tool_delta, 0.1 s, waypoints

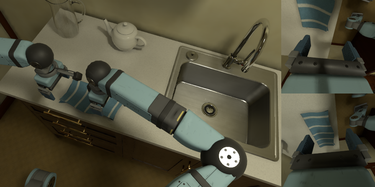R -88 674 339, 0 100 0, -34 0 -94, 94. L -271 674 397, 0 100 0, -35 0 -94, 94. Camera 840, 6 87 48, 100 -7 0

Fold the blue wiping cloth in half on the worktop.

done
